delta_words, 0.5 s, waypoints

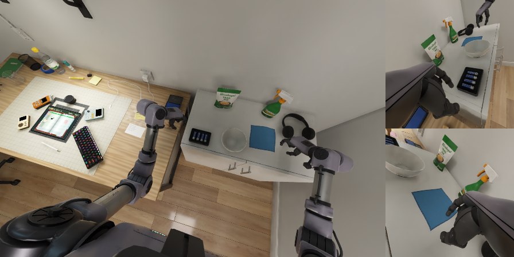R 520 719 162, 0 100 0, -29 0 96, 23, tips 15 20 124, 23 73 125, 5 44 74, -11 40 66, -27 37 60. L -76 674 281, 10 97 -22, -84 -4 -54, 23, tips 15 -20 124, 23 -72 126, 5 -44 74, -11 -40 66, -27 -38 60. Base. Camera 870, 0 93 36, 100 0 0

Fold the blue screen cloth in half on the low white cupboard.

R left 45 down 1 away 31 ccw 4 close 1t500500500i500500500m500500500r500500500l500500500 L right 0 close 1t500500500i500500500m500500501r500500500l500500500 B510486464
